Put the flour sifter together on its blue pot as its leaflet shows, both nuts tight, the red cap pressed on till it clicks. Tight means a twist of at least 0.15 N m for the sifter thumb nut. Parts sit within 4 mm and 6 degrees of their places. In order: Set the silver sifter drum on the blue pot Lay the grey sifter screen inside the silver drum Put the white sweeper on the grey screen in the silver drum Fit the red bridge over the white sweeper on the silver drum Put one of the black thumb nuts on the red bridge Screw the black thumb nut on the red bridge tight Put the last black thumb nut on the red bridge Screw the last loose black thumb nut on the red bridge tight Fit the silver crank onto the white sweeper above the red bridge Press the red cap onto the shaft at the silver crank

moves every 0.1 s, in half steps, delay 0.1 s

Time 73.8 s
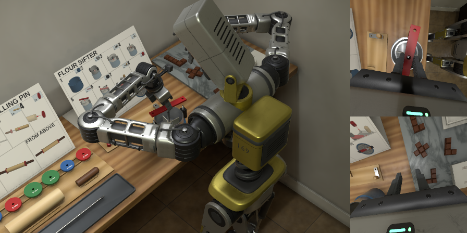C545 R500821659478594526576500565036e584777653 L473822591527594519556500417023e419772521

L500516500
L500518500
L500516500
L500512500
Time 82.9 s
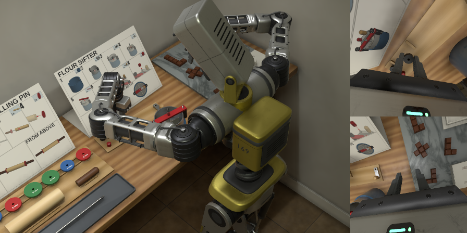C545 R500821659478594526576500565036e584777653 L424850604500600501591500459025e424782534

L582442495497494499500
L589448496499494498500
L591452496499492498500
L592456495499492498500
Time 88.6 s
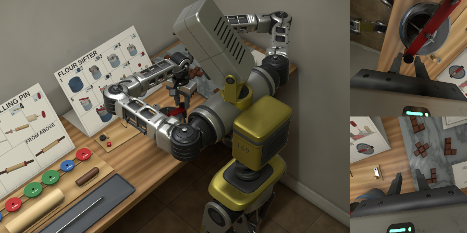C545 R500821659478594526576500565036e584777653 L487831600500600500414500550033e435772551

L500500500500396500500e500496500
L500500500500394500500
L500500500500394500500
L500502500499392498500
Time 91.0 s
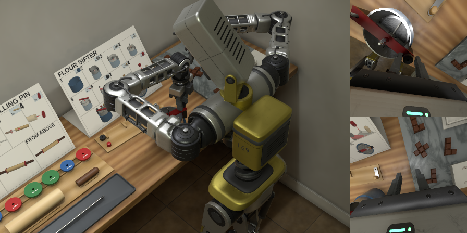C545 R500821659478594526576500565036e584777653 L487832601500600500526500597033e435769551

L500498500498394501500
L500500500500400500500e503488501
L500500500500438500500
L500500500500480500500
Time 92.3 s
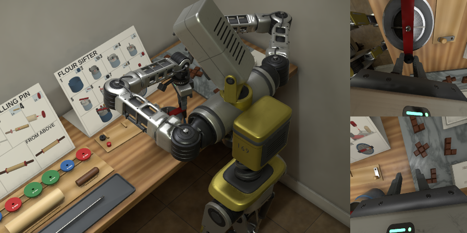C545 R500821659478594526576500565036e584777653 L487831600500600500473500596024e436767551

L500500500500606500500
L500500500500606500500
L500500500500608500500
L500500500500608500500
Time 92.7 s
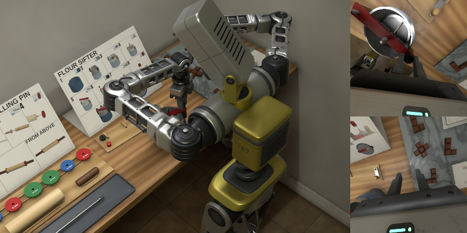C545 R500821659478594526576500565036e584777653 L487832600500600500550500586024e435768551

L501500502500608500500
L501500502500606500500
L501500502500606500500
L500500500500608500500
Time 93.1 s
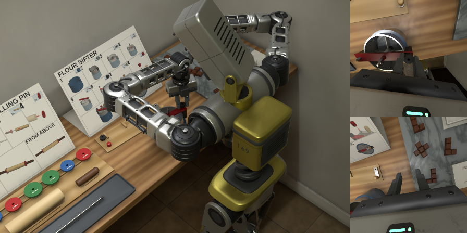C545 R500821659478594526576500565036e584777653 L487832600500600499598500522024e435770551

L500500500502608499500
L500500500502608499500
L500500500500606500500
L500500500500606500500
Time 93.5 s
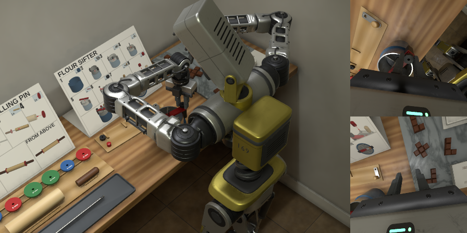C545 R500821659478594526576500565036e584777653 L487832600500600500582500443024e435770551

L500500500500608500500
L500500500500608500500
L500500500500608500500
L500500500500608500500
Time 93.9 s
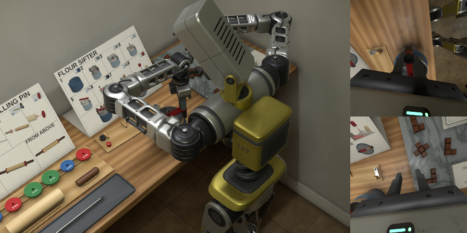C545 R500821659478594526576500565036e584777653 L487832601500600500505500400024e435771551

L500500500500606500500
L500500500500606500500
L500500500500608500500
L500500500500608500500
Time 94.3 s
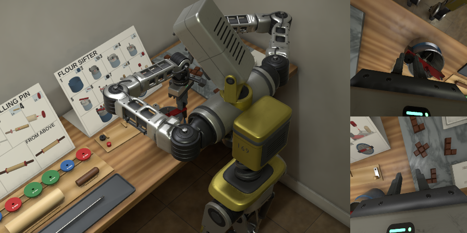C545 R500821659478594526576500565036e584777653 L487832601500600500438500421024e435772551

L500500500500606500500
L500500500500606500500
L500500500500608500500
L499500498500608500500
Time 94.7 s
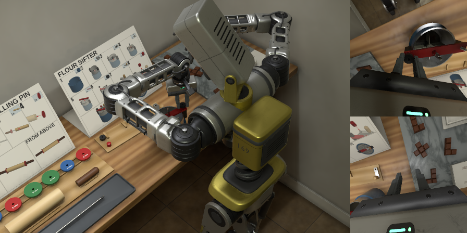C545 R500821659478594526576500565036e584777653 L487832601500600500400500502024e435772551

L497500499500600500500
L498500501500562500500
hold
hold
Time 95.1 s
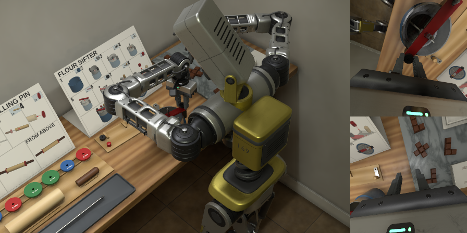C545 R500821659478594526576500565036e584777653 L487832600500600500417501556024e435773551

hold
L500500500500500500514
L500500500500500500509
hold
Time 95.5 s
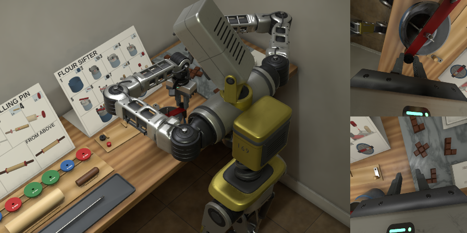C545 R500821659478594526576500565036e584777653 L487832601500600499418501557037e435773551

hold
L500500500500476500500e500494500
L500500500500432500500
L500500500500402500500
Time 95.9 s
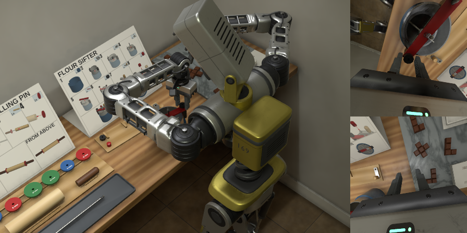C545 R500821659478594526576500565036e584777653 L487832601500600499414501550033e435772551

L500502500500394500500
L500500500500394500500
L500500500498394501500
L500500500498392501500
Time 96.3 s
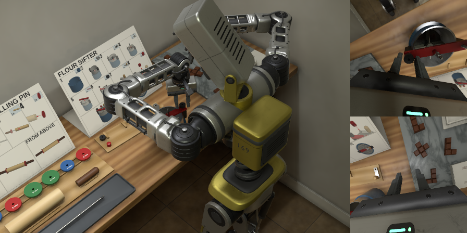C545 R500821659478594526576500565036e584777653 L487832601500600500403500475033e435772551

L500500500500392500500
L500500500500394500500e499490498
L500500500500394500500
L500500500500392500500
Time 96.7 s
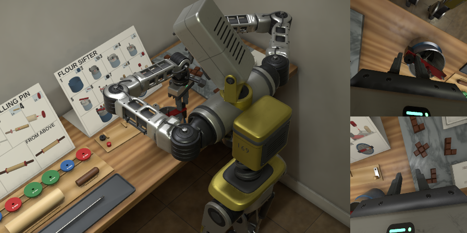C545 R500821659478594526576500565036e584777653 L487832601500600500452500412033e435771551

L500498500500392500500
L500500500500394500500
L500500500498394501500
L500500500498392501500
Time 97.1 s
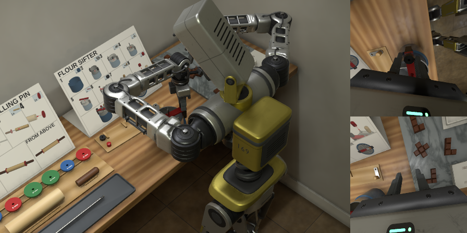C545 R500821659478594526576500565036e584777653 L487832601501600500531500405033e435770551

L500500500501392502500
L500500500501394502500
L500500500500394500500
L500500500500392500500
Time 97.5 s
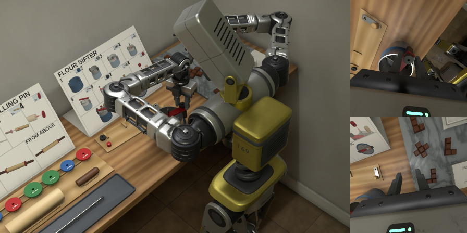C545 R500821659478594526576500565036e584777653 L487832601500600500591500458033e435770551

L500500500500392500500
L500500500500394500500
L500500500500394500500
L500500500500392500500
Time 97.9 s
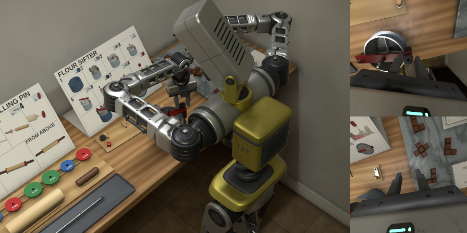C545 R500821659478594526576500565036e584777653 L487832601500600500593500538033e435769551

L500500500500392500500
L500500500500392500500
L500500500498394501500
L500500500498394501500
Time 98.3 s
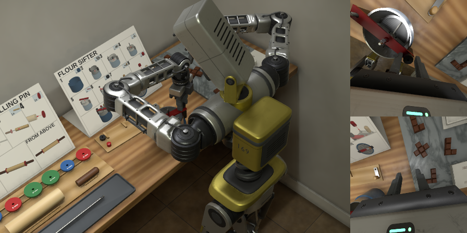C545 R500821659478594526576500565036e584777653 L487832601500600500535500594033e435769551

L500500500500392500500
L500500500500416500500
L500500500500462500500
L500500500500492500500
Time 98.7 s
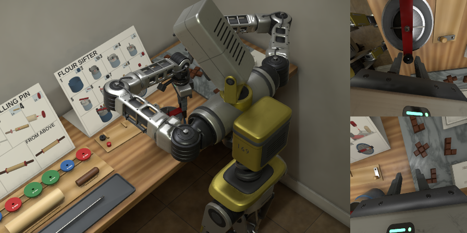C545 R500821659478594526576500565036e584777653 L487832601500600500462500593033e435768551

hold
L500500500500500500482
hold
hold
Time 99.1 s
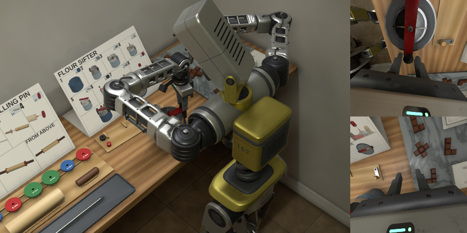C545 R500821659478594526576500565036e584777653 L487832601500600500459500591031e435768551

hold
L500500500500524500500
L500500500500568500500
L500500500500598500500
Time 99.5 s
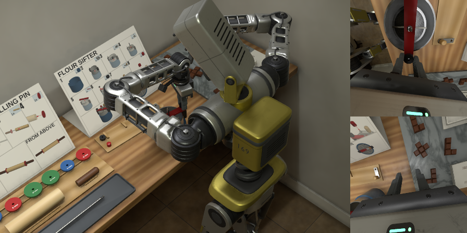C545 R500821659478594526576500565036e584777653 L487832601500600500465500594024e435768551

L500500500500606500500
L500502500500608500500
L500502500500608500500
L500502500500606500500
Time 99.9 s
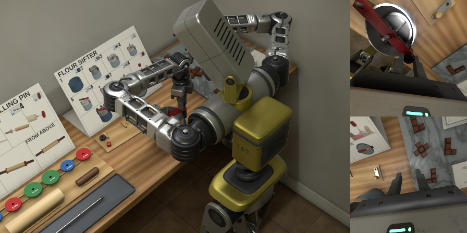C545 R500821659478594526576500565036e584777653 L487832600500600500541500591024e435769551

L500502500500606500500
L500502500500608500500
L500502500500608500500e500494500
L501502502500608500500
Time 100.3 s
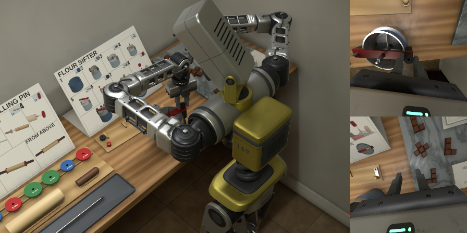C545 R500821659478594526576500565036e584777653 L487832600500600500595500532024e435770551

L501502502500608500500
L501502502500606500500
L501502502502606499500
L500502500502608499500
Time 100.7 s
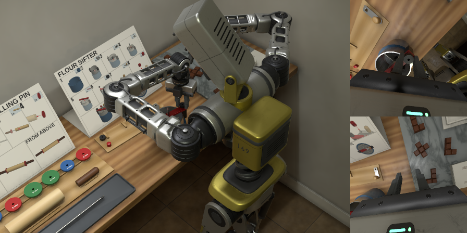C545 R500821659478594526576500565036e584777653 L487832600500600499588499453024e435770551

L500502500500608500500
L501502502500606500500
L501502502500606500500
L501502502500608500500
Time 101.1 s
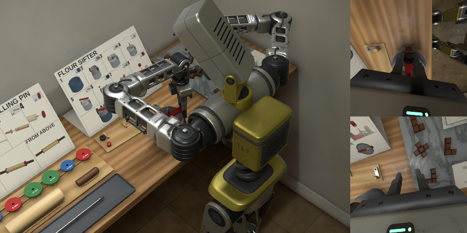C545 R500821659478594526576500565036e584777653 L487832600500600500526499403024e435771551

L500502500500608500500
L500502500500608500500
L500502500500608500500
L500502500499606498500
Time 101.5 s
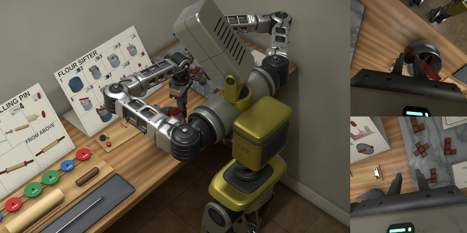C545 R500821659478594526576500565036e584777653 L487832601500600500446499416024e435771551

L500502500499606498500
L500502500502608499500
L500502500502608499500
L500502500499606498500
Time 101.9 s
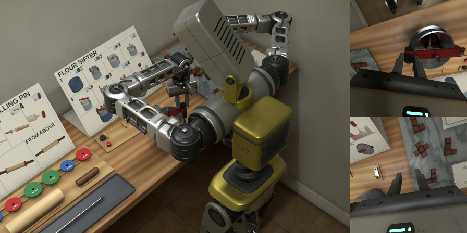C545 R500821659478594526576500565036e584777653 L487832601500600500402500481024e435772551

L500502500499606498500
L499502498500584500500
L499502498500540500500
hold
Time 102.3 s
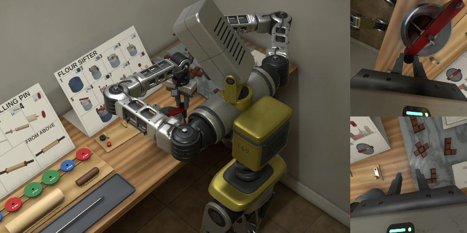C545 R500821659478594526576500565036e584777653 L487832601500600500415500553024e435773551

hold
L499502498500500500514
L499502498500500500508
hold
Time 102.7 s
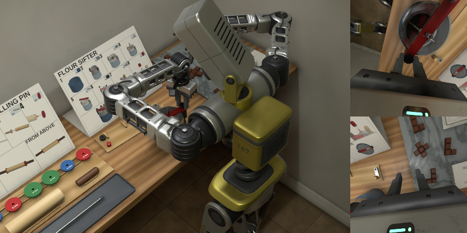C545 R500821659478594526576500565036e584777653 L487832601500600500418500557033e435773551

hold
L501500502500492500500
L501500502500454500500
L500500500500414500500e500494500
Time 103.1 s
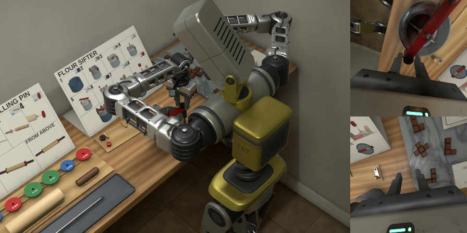C545 R500821659478594526576500565036e584777653 L487832601500600500416500555032e435773551

L500498500500396500500
L500498500500394500500
L500500500500392500500
L500500500500392500500
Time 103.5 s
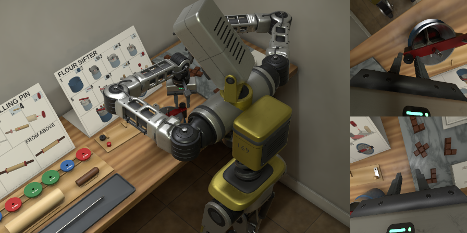C545 R500821659478594526576500565036e584777653 L487832601500600500401500486032e435772551

L500500500500394500500
L500500500500394500500
L500500500500392500500
L500500500500392500500e500494500
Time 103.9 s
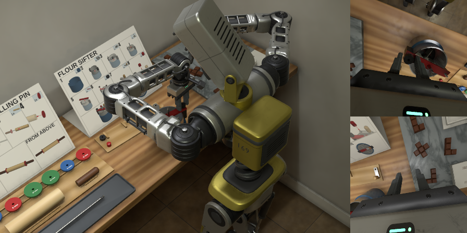C545 R500821659478594526576500565036e584777653 L487832601500600500443500418032e435772551

L500500500500394500500
L500500500500394500500
L500500500500392500500
L500500500500392500500
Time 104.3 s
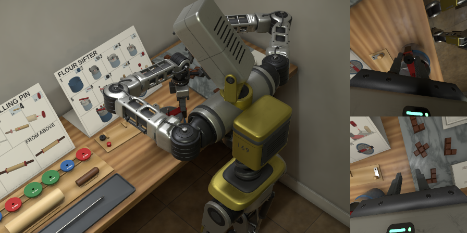C545 R500821659478594526576500565036e584776653 L487832600500600500521500402032e435771551

L500500500500394500500
L500500500500394500500e499490498
L500500500500392500500
L500500500498392501500
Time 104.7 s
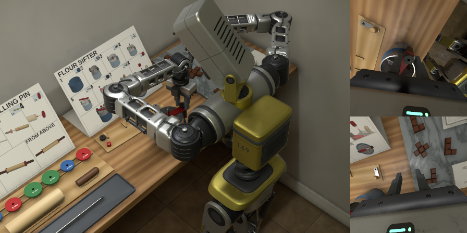C545 R500821659478594526576500565036e584777653 L487832601500600500586500449032e435770551

L500500500498394501500
L500500500500394500500
L500500500501392502500
L500500500500392500500
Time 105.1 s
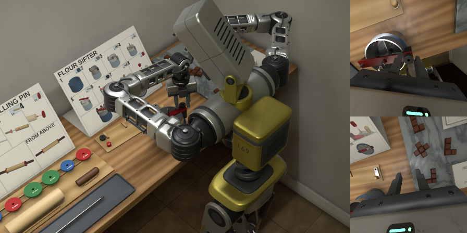C545 R500821659478594526576500565036e584777653 L487832600500600500596500528032e435770551

L500500500500394500500
L500500500500394500500
L500500500498394501500
L500500500498392501500
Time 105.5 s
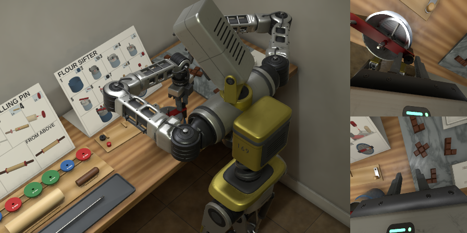C545 R500821659478594526576500565036e584777653 L487832600500600500545500589032e435769551

L500500500500392500500
L500500500500400500500
L500500500500438500500
hold
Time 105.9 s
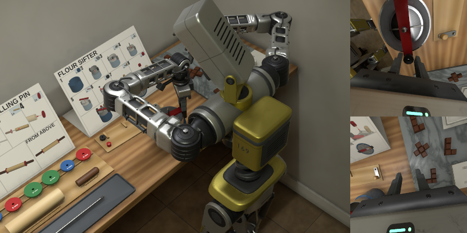C545 R500821659478594526576500565036e584777653 L487832600500600500467500594032e435768551

hold
L500500500500500500482
hold
hold
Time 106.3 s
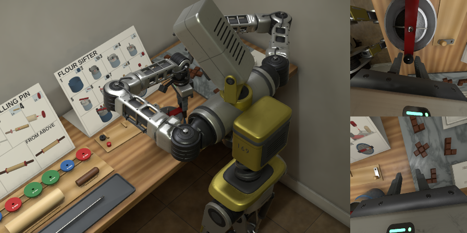C545 R500821659478594526576500565036e584777653 L487832601500600500459500591025e435768551

hold
L500500500500508500500
L500500500500546500500
L500500500500586500500
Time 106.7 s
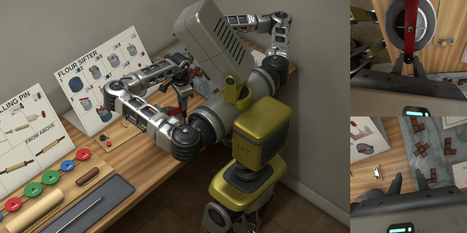C545 R500821659478594526576500565036e584777653 L487832601500600500461500592025e435768551

L500500500500604500500
L500500500500606500500
L500500500500606500500
L500500500500608500500
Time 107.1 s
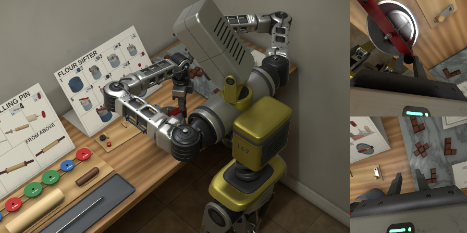C545 R500821659478594526576500565036e584777653 L487832600500600500541500591025e435770551

L500500500500608500500
L500500500500608500500
L500500500500608500500
L500500500500606500500
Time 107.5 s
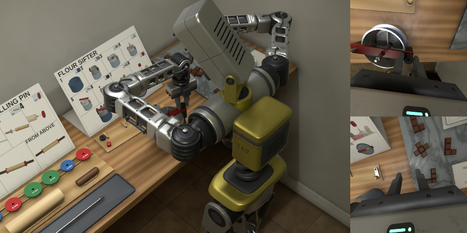C545 R500821659478594526576500565036e584777653 L487832600500600500591500541025e435770551

L500500500500606500500
L500500500500608500500
L500500500500608500500e500496500
L500500500500606500500
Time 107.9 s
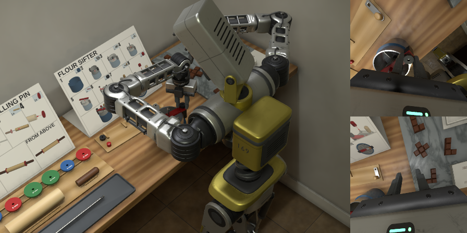C545 R500821659478594526576500565036e584777653 L487832600500600500592500462025e435771551

L500500500499606498500
L500500500499608498500
L500500500500608500500
L500500500502608499500
